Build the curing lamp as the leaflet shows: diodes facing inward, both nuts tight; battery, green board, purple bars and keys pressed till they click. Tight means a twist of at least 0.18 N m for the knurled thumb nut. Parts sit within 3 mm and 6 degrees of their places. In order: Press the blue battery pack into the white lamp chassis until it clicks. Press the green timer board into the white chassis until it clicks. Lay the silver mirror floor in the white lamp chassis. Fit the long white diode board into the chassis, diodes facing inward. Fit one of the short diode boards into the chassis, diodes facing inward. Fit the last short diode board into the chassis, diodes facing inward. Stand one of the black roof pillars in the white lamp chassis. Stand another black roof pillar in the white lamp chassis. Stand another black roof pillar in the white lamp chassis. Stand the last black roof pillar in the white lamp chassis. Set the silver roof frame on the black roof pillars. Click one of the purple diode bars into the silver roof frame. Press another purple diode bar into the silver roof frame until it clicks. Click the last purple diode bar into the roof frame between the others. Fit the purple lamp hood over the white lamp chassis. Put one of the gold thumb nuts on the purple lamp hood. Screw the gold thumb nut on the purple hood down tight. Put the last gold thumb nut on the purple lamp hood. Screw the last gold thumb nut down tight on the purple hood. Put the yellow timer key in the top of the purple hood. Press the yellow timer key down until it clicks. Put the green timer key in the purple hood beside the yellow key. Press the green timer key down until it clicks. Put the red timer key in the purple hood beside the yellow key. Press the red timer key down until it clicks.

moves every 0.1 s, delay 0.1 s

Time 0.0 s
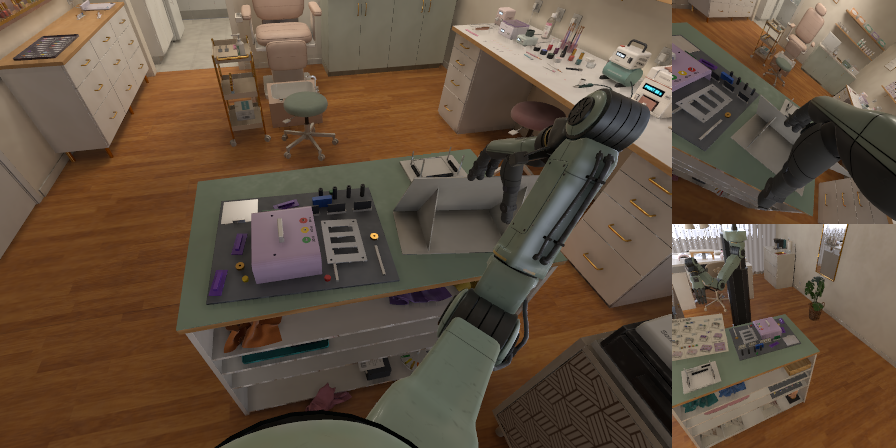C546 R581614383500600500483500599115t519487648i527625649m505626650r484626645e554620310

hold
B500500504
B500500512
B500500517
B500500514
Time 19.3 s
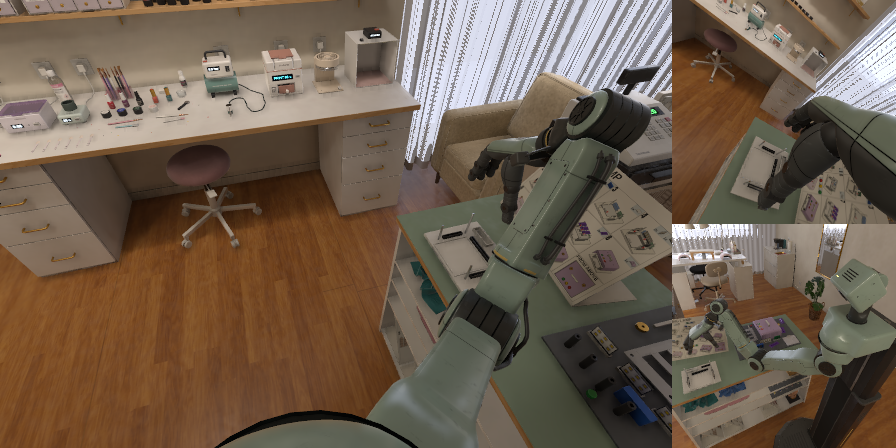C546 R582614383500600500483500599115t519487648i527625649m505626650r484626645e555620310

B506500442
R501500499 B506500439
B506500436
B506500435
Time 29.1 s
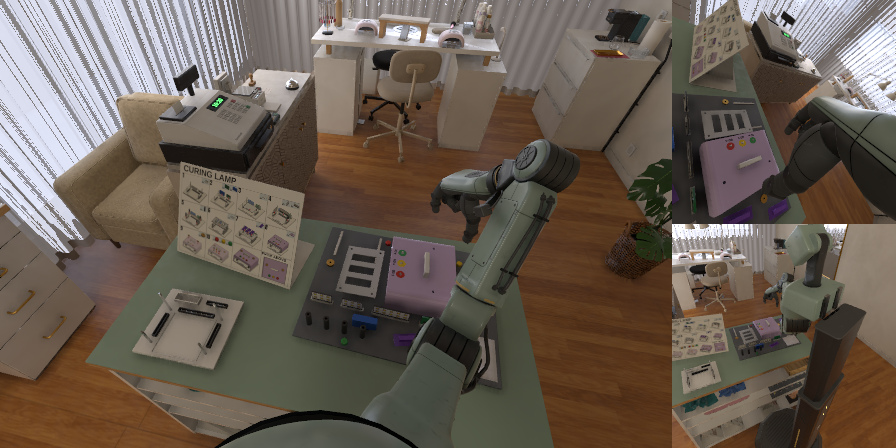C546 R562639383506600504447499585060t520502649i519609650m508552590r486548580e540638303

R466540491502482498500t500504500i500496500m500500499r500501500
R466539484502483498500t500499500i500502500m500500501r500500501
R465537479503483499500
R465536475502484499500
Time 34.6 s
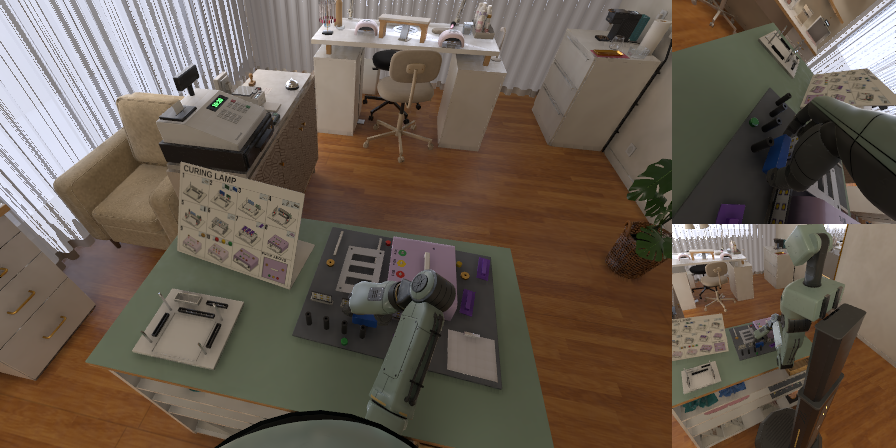C546 R519699356503598520404497528040t519517649i520597650m508554576r486551567e511666268

Rt502532493i503467493
R500497500
R500491500
R494486502
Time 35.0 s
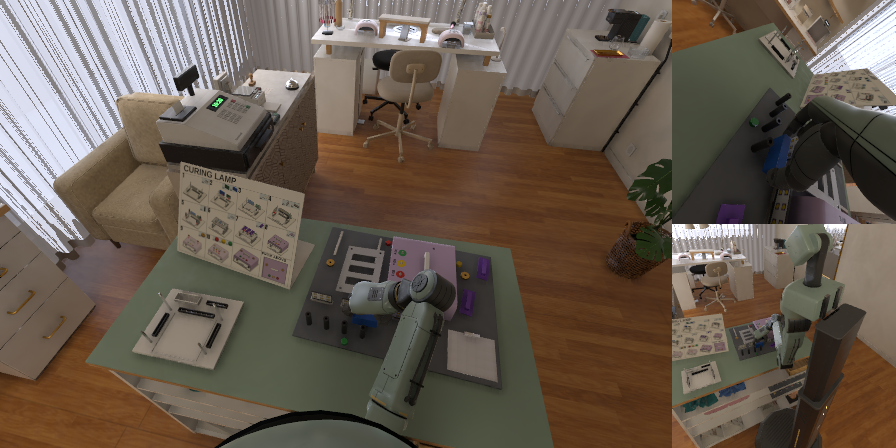C546 R519698356503598520404497528040t519517649i520597650m508554576r486551567e511666268

R484486506i503468494
R472488511t502531494
R461489515t502530494i504469494
R452491517
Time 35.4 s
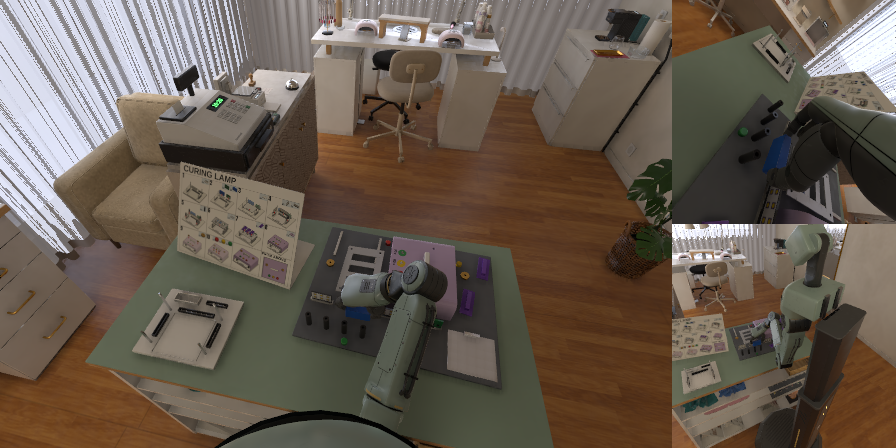C546 R510692360504598520404498529040t519517649i518597650m508554576r486551567e508665271

R445493519501499500500t502529495i504471495
R441494520
R440494519
R439496517502500501500
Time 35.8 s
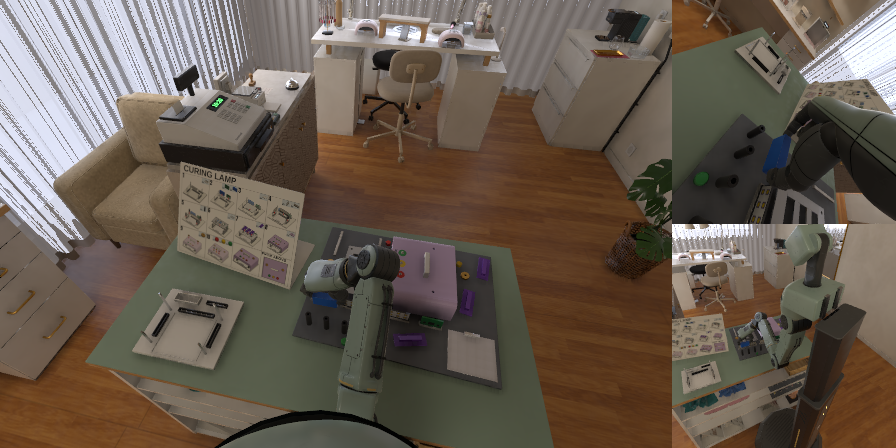C546 R486689368504598520404499528040t519517649i519597650m508554576r486551567e502664275

R438497515
R438498513
R438498511
R438499509
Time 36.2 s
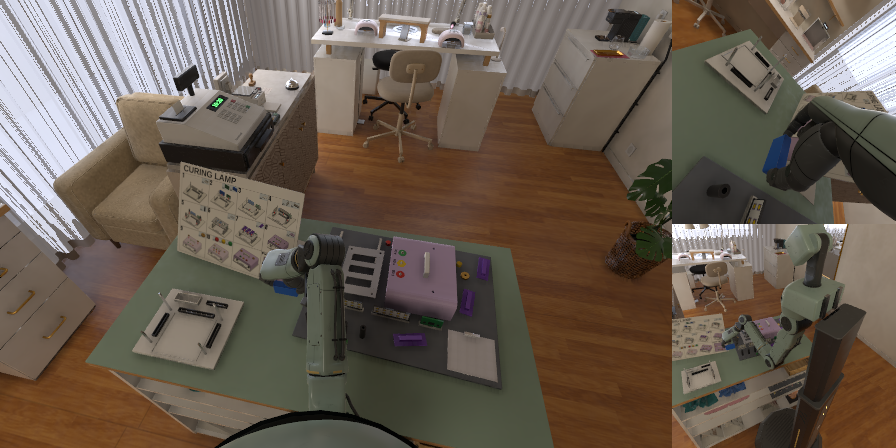C546 R458688375504598521404498528040t519516649i519597650m508554576r486551567e493663280

R437500506502499501500
R436501504
R437502502
R438503501
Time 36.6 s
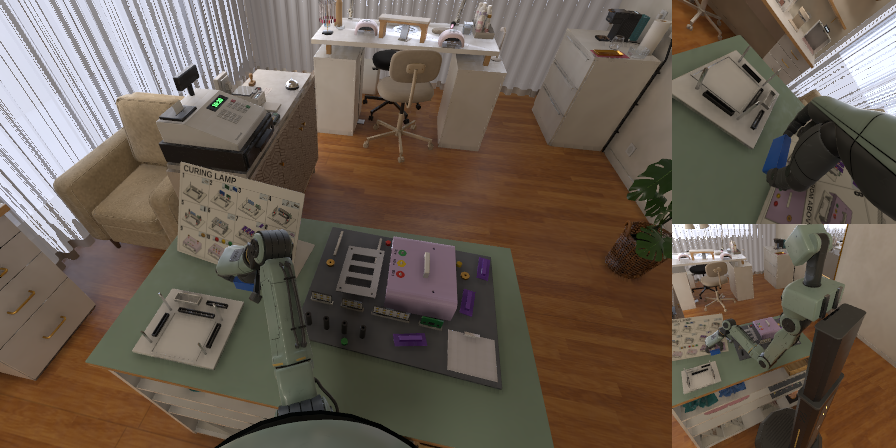C546 R430688377504597522404498527040t519516649i519597650m508554576r486551567e483660285

R439504500502500502500
R443504499
R451506498
R460507498501499501500
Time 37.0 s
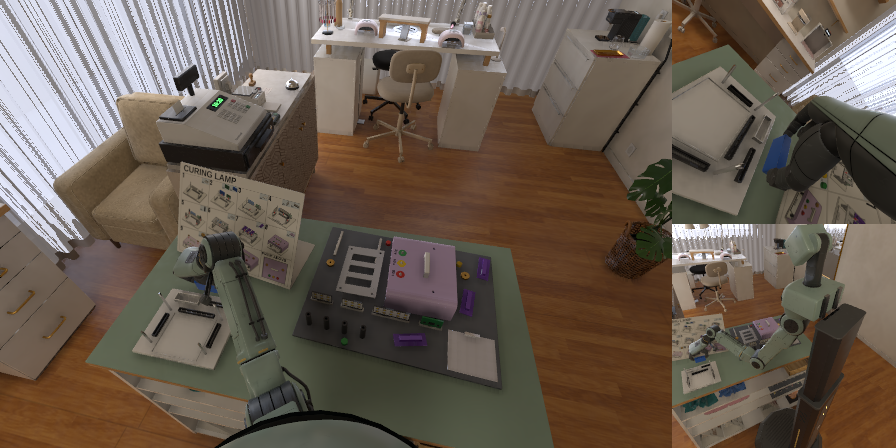C546 R404690377503597523404497527040t519516649i519597650m508554576r486551567e472656288

R469508498
R480510499
R492511500
R499509500
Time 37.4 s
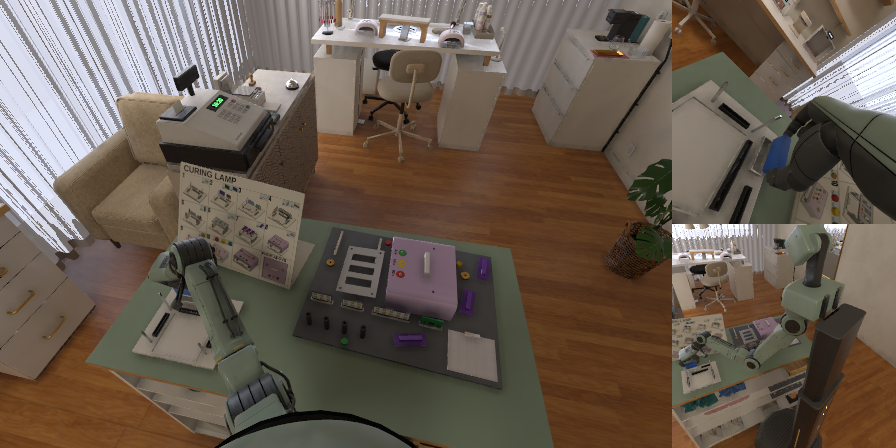C546 R392695376503597523404496526040t519516649i519597650m508554576r486551567e468654289

hold
hold
hold
R500500498
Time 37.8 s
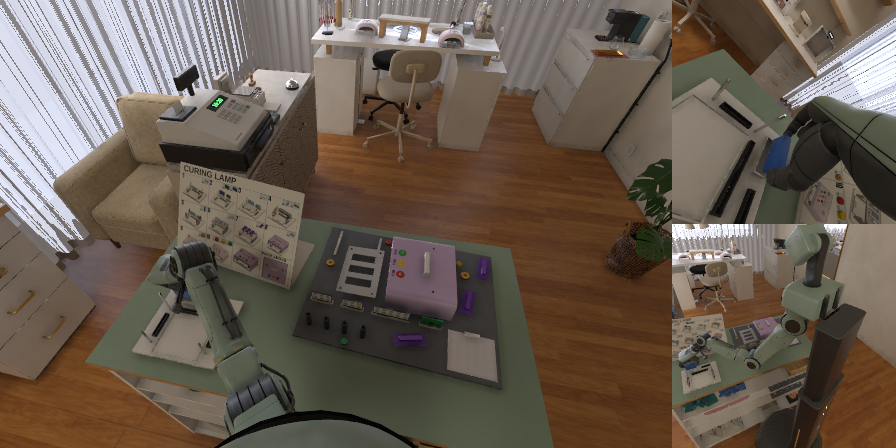C546 R392696376502597524404496526040t519516649i519597650m508554576r486551567e468654288

R500499497500499500500
R500499496499498500500
R500499497
hold
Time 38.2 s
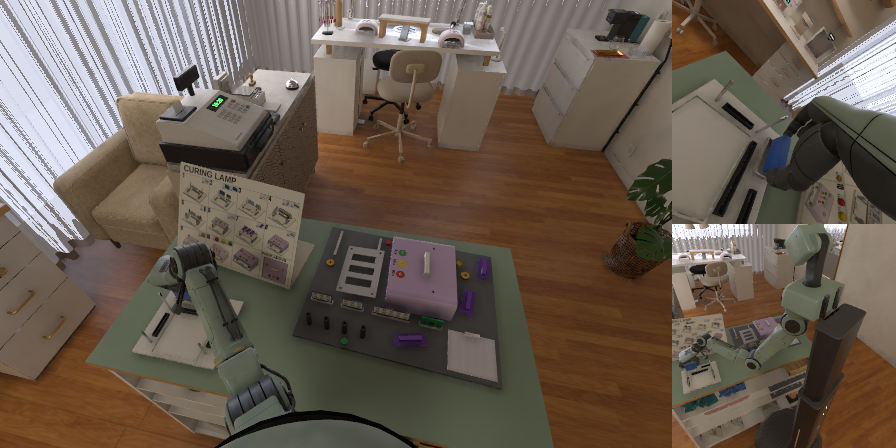C546 R392696375502597523403496525040t519516649i519597650m508554576r486551567e468654288

hold
hold
R499500499
R499501499500499501500
R500502500
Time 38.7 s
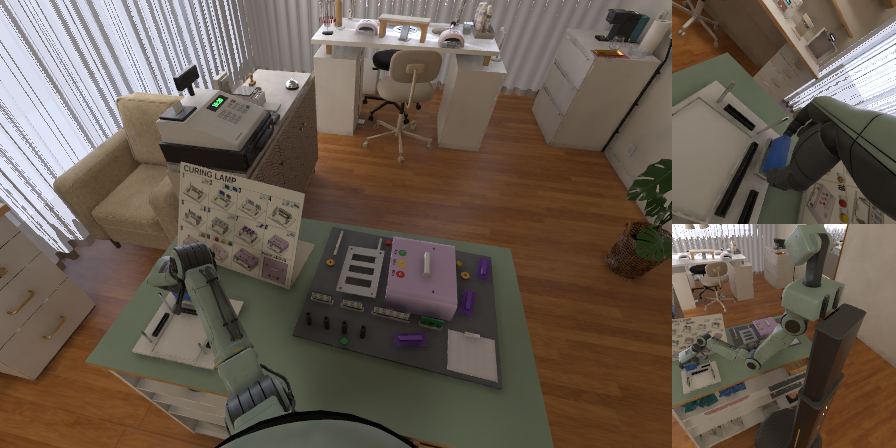C546 R392697374501597523403496524040t519516649i519597650m508554576r486551567e469655288

R501503501500500500500
R500503500
R500504499
R500505499
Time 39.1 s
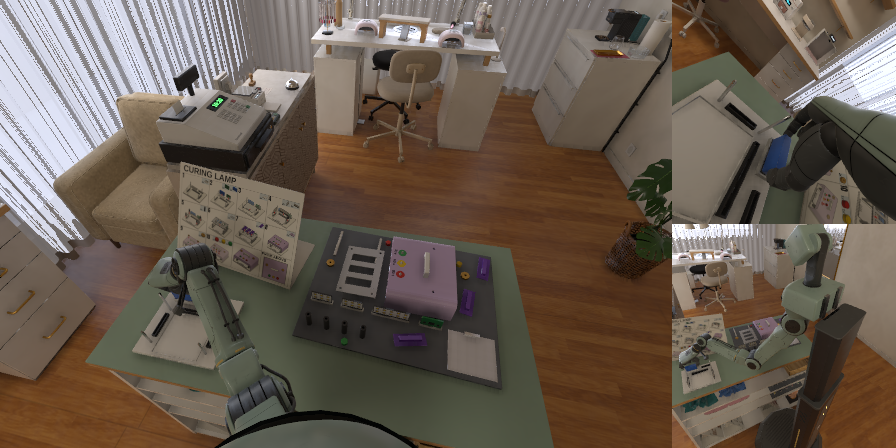C546 R392698374501597523403496524040t519516649i519597650m508554576r486551567e469655288

R500505500t501529495
R500505500
R500506500
R500508500
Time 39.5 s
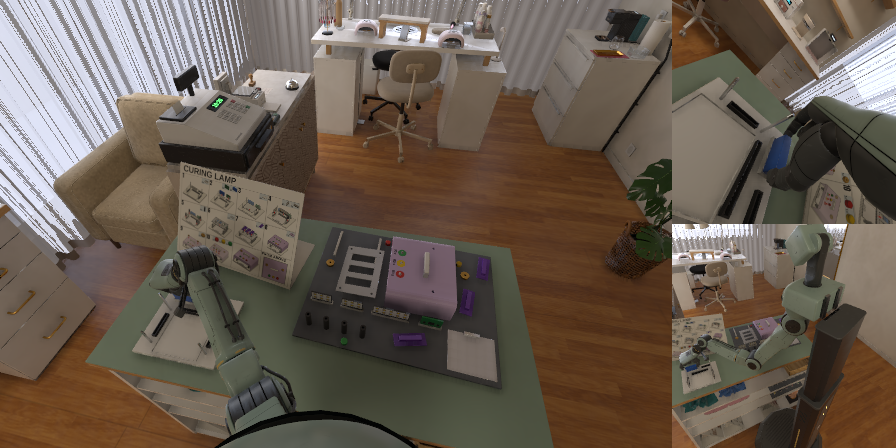C546 R392700375501597523403495524040t519516649i518597650m508554576r486551567e469655288

R500509500
R500509500
R500510500
hold
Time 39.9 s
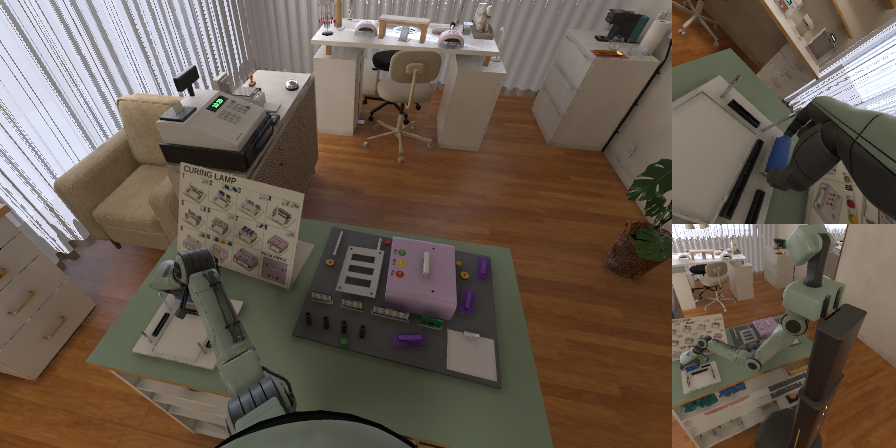C546 R392701375501597523403495524040t519516649i518597650m508554576r486551567e469655288

Rt501530495i505470495
R500504499t501531494i505469494
R500502499
R500500499t501532494i504468494
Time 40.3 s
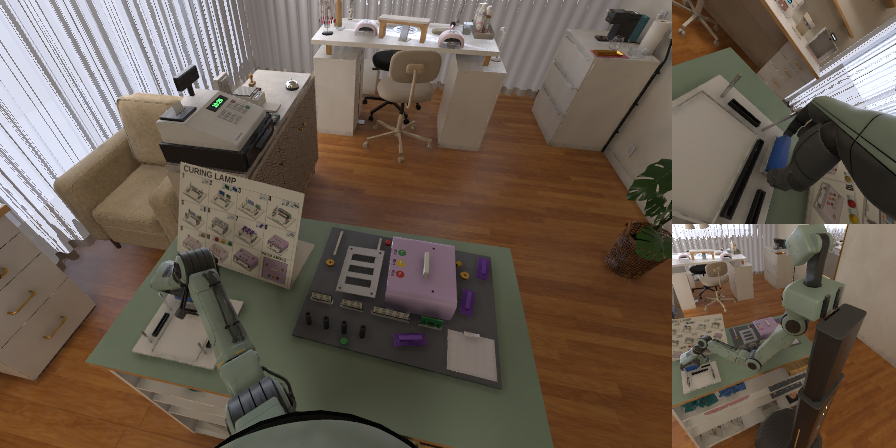C546 R392701375501597523403495524040t519516649i519597650m508554576r486551567e469655287

R500498499
hold
Ri505468494
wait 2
Rt500516498i502484498
Rt499500500i499500500
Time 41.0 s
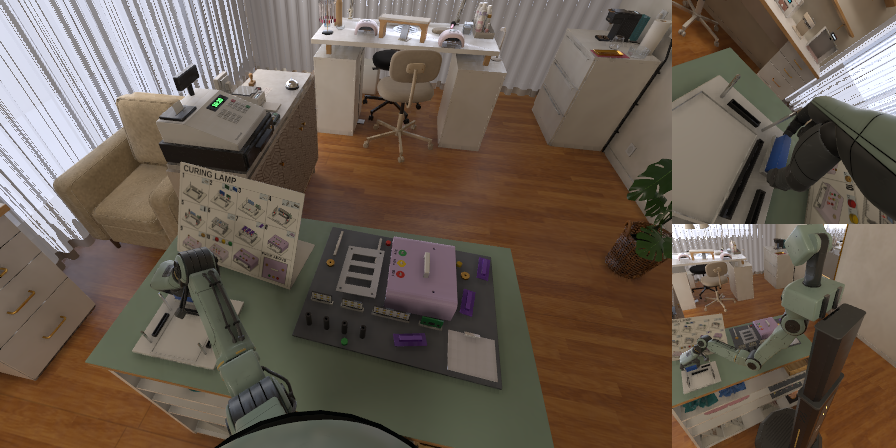C546 R392701374501597523403496524043t518514649i518599650m508554576r486551567e469655287

Rt500499500
Ri500501500
Rt501500500
R500499500t500499500i500501500
Rt500495500i500504500m500500501r500500501
Rt500491500i500509500m500499506r500498506
Ri501508500m500498509r500499506
Rt501495500i501504500m500498509r500499506
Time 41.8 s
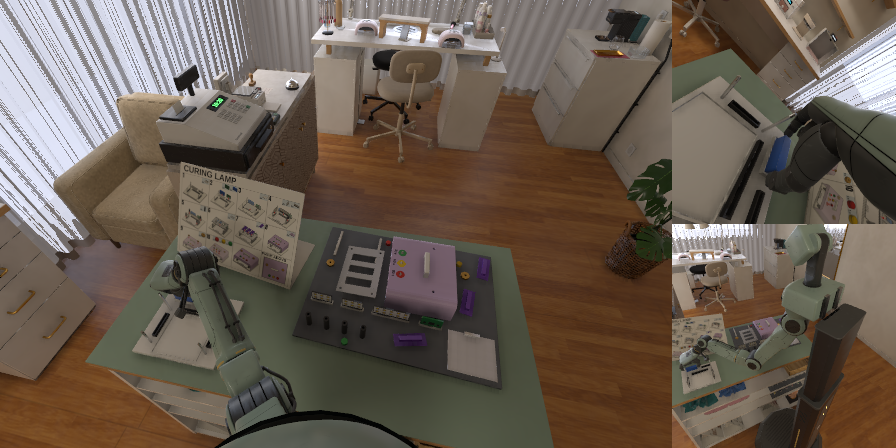C546 R392700374501597523403496524053t519508649i519605650m508553579r486550571e469655288

Rt501499500i501500500m500500507r500499506
Ri500499500m500500505r500499505
Rr500499504
hold
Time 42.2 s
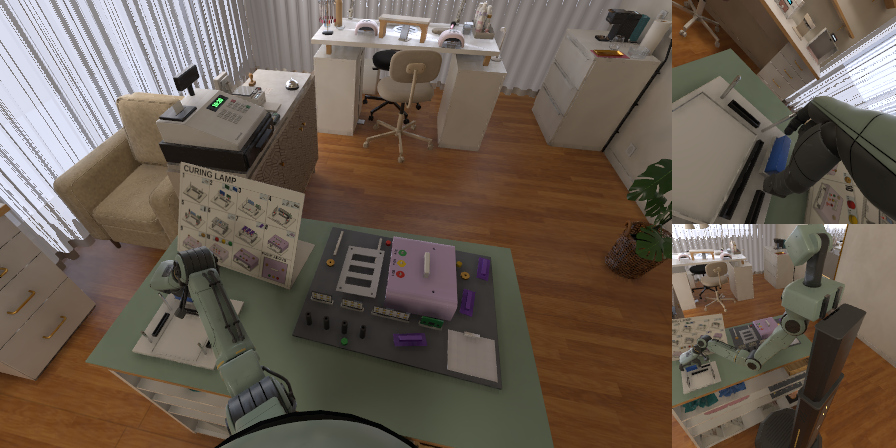C546 R392701374501597523403496524056t519505649i519607650m508552589r486549578e469655288

R500499500
Rr500500501
R500497500
R500495500
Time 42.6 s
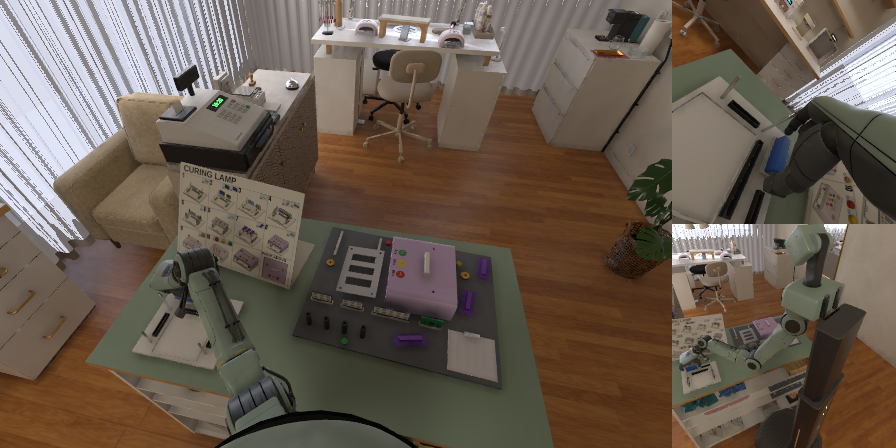C546 R392700374501597523403496524055t519505649i519607650m508552589r486549579e469655288

R500491500
R500488500
R500488500
R500491500
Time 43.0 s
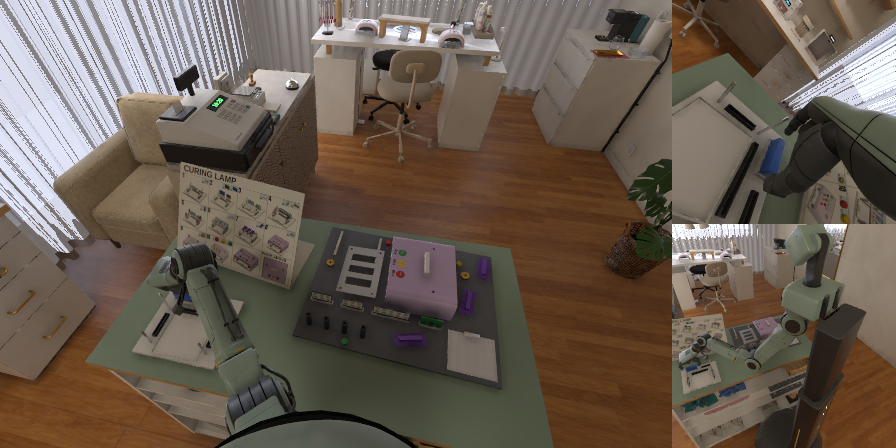C546 R392695374501597523403495524055t519505649i519607650m508552589r486549580e469654288

R500495500
hold
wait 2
Ri501501500m500500501
Rt500496501i503506501m499501514
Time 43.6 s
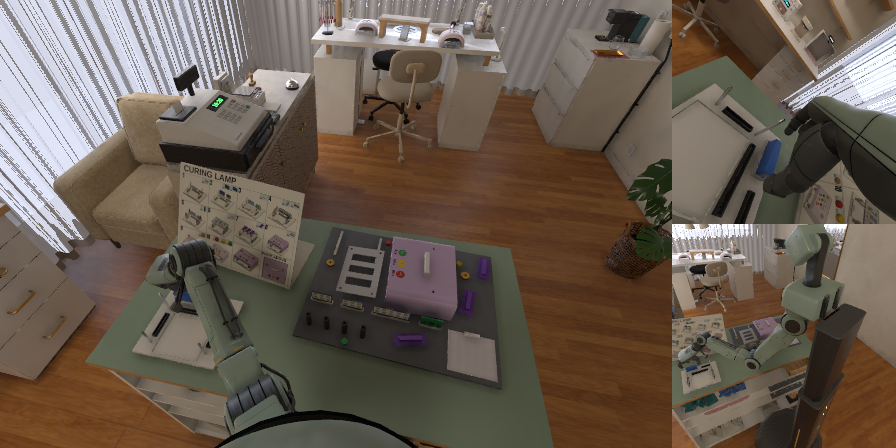C546 R392694374501597523403496524055t519505649i519607650m508552589r486549580e468654288

Rt500489500i507512501m498512537
Rt500485499i508512500m499546555
Rt500486498i508511499m501569545
Ri505507499m502553523
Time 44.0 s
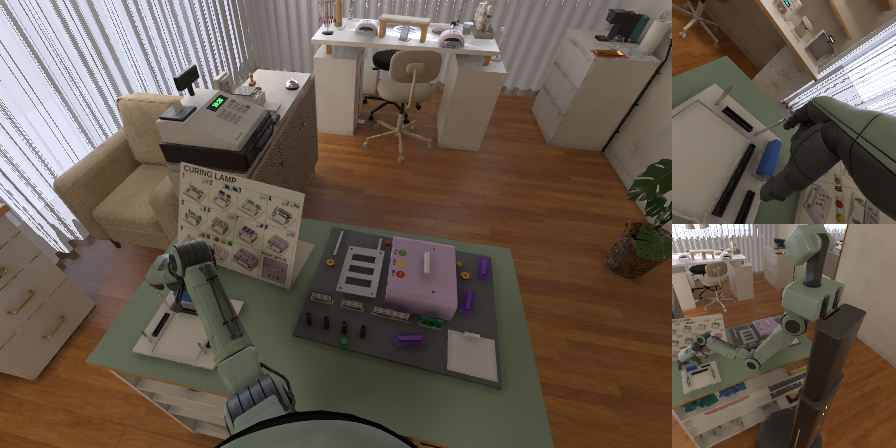C546 R392694374501597523403496524096t519491648i528621650m506591646r486549580e468654288

Rm502530503
Rm501513500
Rm500509500
hold
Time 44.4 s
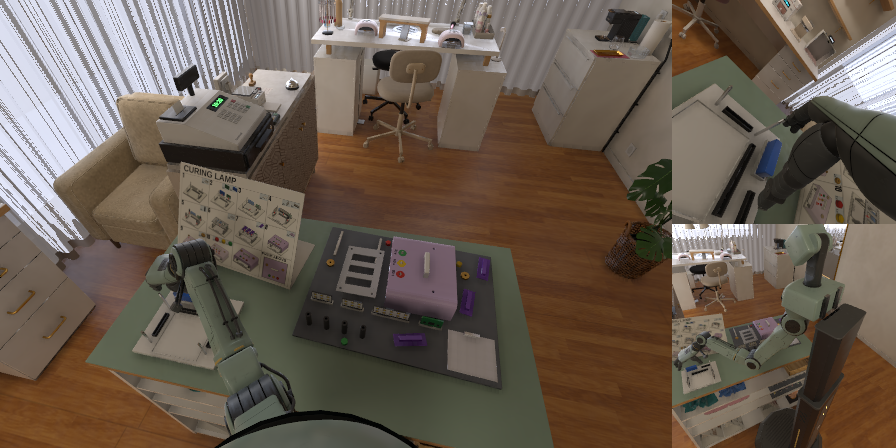C546 R392694374501597523403496524115t519487647i530623650m508624650r486549580e468654288

hold
R500493500t500508501i500497500m500496500
R501486500t500511501i500494500m500493500
R503479500500501500500t500513501i500491500m500490500
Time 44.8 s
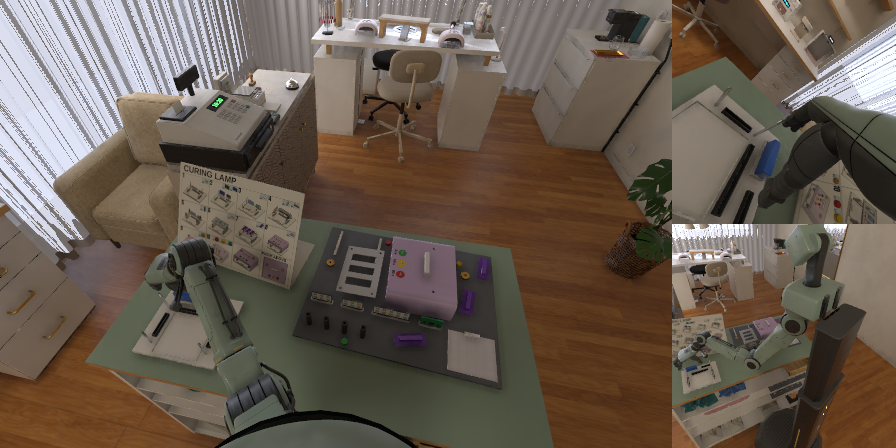C546 R392691374501597523403495524108t520494649i530619651m508622650r486549580e468654289

R506477500499503500500t500511500i501493499m500489500
R514480502499508500500t500511500i501493499m500489500
R525486503499513500500t500511500i500492500m500489500
R534490504499518500500t500511500i500490500m500489500
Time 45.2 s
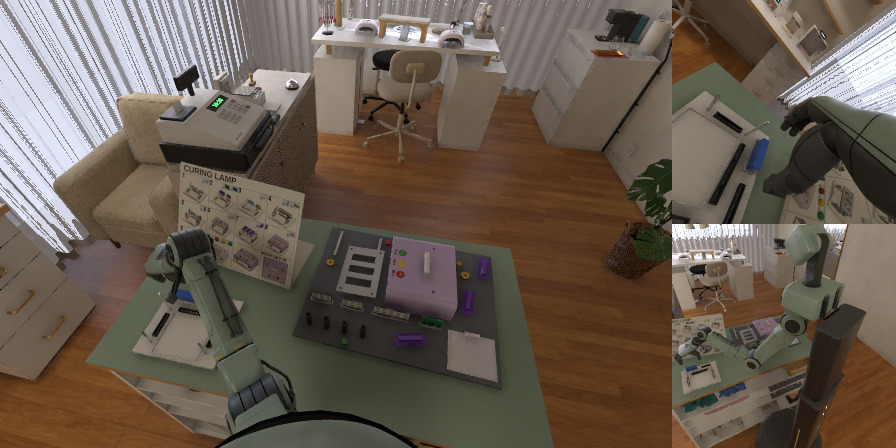C546 R399683375503598522407495535082t520507649i531609650m508609650r486549580e470655288

R540490505498521500500t500512500i500489500m500489500
R544492505498523500500t500510500i500490500m500489500
R545493505499524500500t500509500i500490500m500489500
R545494505499524501500t500508500i500490500m500489500
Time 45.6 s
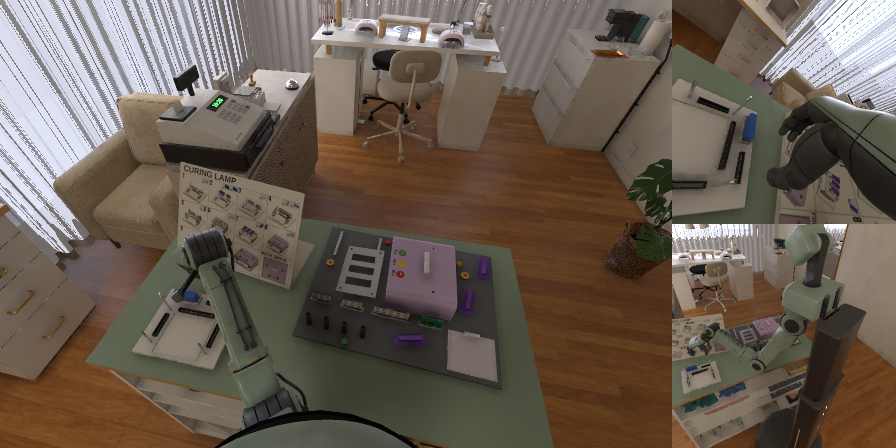C546 R417679377509598517424495565057t520520649i531596650m508595650r486549580e476659283

R546495505499524501500t500501500i500495500m500495500
R547496506499524500500t500502500i500495500m500495500
R546496506498524500500m500498500
R546496505499524501500t501511498i499493499m500494498r500500498
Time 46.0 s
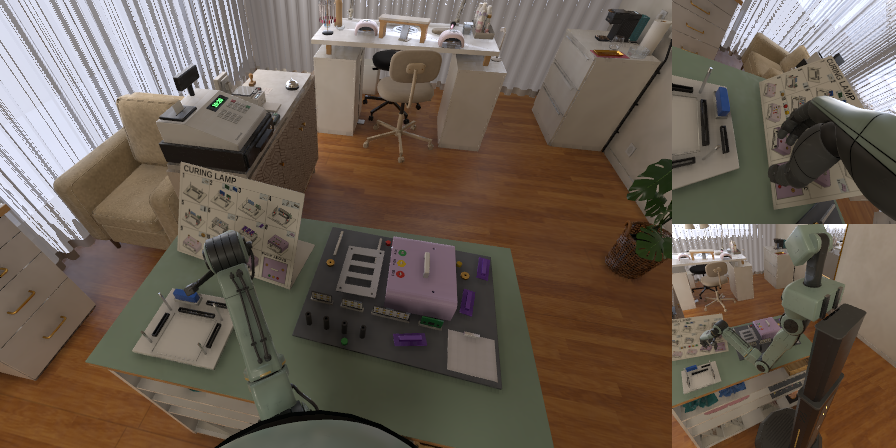C546 R438677379511599511452495588046t520523649i531589650m508587650r486549580e481662280

R547497505499524500500t500501500i500498500m500499500r500499500
R547497505499524500500t500505499i500496499m500497499r500500499
R546497506500524501500t499496501i501502500m500502501r500500501
R546498506500524501500i500501500
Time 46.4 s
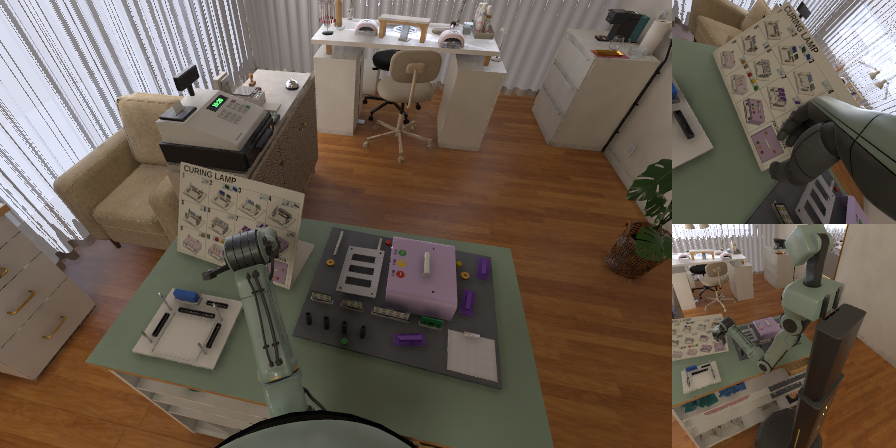C546 R458675381512599506487495599038t520528648i531584649m508585649r486548579e485663279

R547498506500524500500
R547498505500525500500t500499500
R547498505500525501500
R547499505500524501500
